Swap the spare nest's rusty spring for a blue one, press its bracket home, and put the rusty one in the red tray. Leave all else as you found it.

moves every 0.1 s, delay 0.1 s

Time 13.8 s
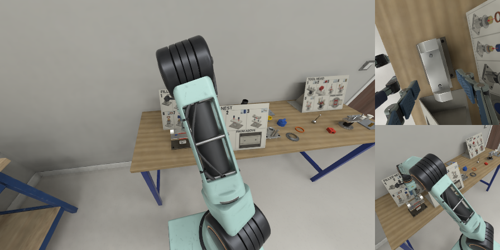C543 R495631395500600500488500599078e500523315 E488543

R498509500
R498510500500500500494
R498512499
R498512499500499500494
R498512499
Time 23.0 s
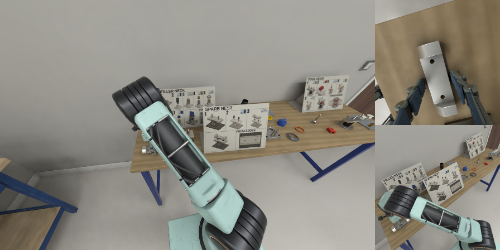C543 R447668377500600500487500599056e473542316 E488543

R501476500
R501475501
R501473501
R505471502
R509469504
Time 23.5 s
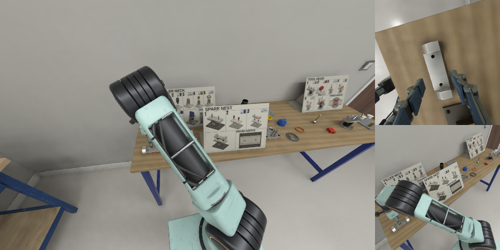C543 R447654378500600500487500599056e477535312 E488543

R515468506
R519469507500500500494
R522474507
R524480508500500500489
R526487509
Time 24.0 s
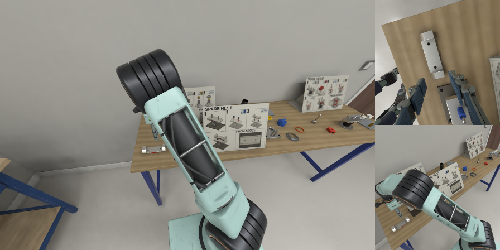C543 R457638381499600500487500599049e484527309 E488543

R528491510499500499494
R531493510
R534494511500500500494
R536495511
R536496511
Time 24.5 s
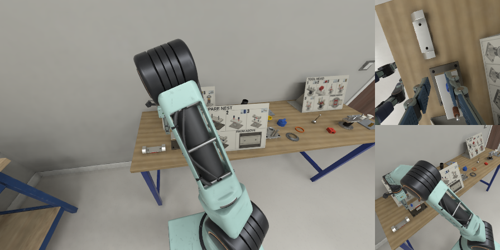C543 R474634387499600500487500599034e492524311 E488543

R533498511
R531500510
R529502509
R527503508
R525504507
